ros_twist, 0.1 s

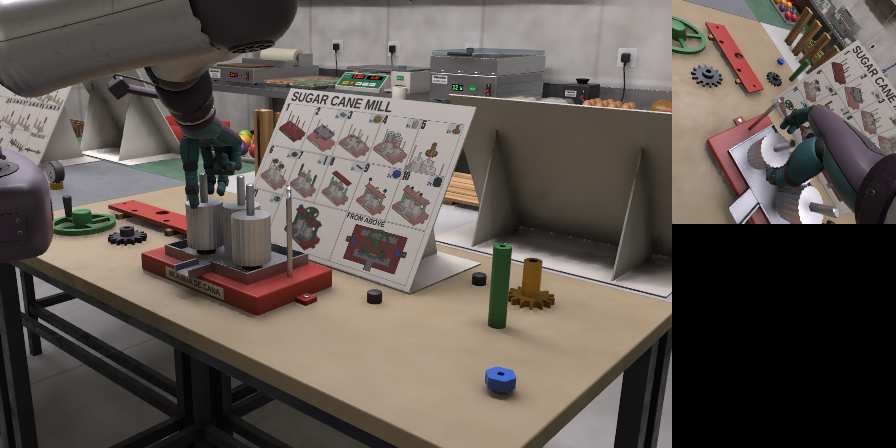R 422 168 131, 0 0 -100, 73 69 0, 69, tips 15 5 124, 24 88 125, 6 89 125, -10 41 65, -21 40 59. Base. Camera 2 -839 391, 53 80 -28, 83 -55 1

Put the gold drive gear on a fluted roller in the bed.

twist: {linear: {x: 0.083, y: -0.095, z: 0.150}, angular: {x: 0.00, y: 0.00, z: -0.26}}
gripper: {position: 0.069}
thumb: {thumb_x: 0.000, thumb_y: 0.000, thumb_z: 0.000}
index: {index_x: 0.000, index_y: 0.000, index_z: 0.000}
middle: {middle_x: 0.000, middle_y: 0.000, middle_z: 0.000}
ring: {ring_x: 0.000, ring_y: 0.001, ring_z: 0.012}
little: {little_x: 0.000, little_y: 0.000, little_z: 0.000}
cmd_vel: {linear: {x: 0.000, y: 0.000}, angular: {z: 0.00}}
